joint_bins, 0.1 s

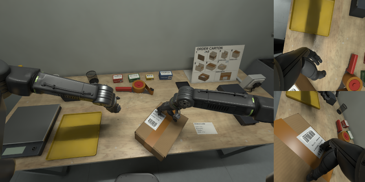R joints 75 55 -99 117 66 -57 15, 419 -167 1012, -19 -26 -95, 58 75 -32, 81, tips 13 -11 103, 17 88 105, 3 89 105, -10 90 102, -24 88 86. L joints 100 38 -123 122 57 -60 -118, 485 110 1068, 75 -37 -54, 40 -40 83, 25, tips 12 -20 104, 17 -58 105, 4 -59 105, -11 -59 102, -23 -61 92. Torso joints 891. Base. Head 0 49. Camera 131 0 1559, 66 0 -75, 0 -100 0

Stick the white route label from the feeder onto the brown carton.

129 129 128 129 129 127 128 255 128 128 128 128 128 128 128 128 128 128 128 128 128 128 128 128 128 128 128 128 128 128 82 128 128 128 128 128 128 128 128 128 128 128 128 128 128 128 128 128 128 128 128 128
